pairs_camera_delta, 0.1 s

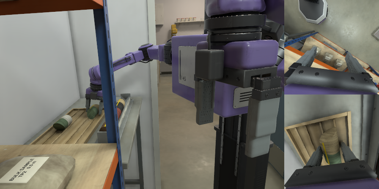R -261 88 1105, -16 95 28, 98 18 -4, 60. L 122 49 294, 5 96 27, 33 24 -91, 94. Base. Camera 403, -5 -96 -27

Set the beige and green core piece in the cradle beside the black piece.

R: position x=-1 y=-1 z=-1 rotation rx=-0.9 ry=+3.3 rz=-11.4 | L: position x=+0 y=+0 z=+0 | base forward=+0 left=+0 turn_left=+0.0
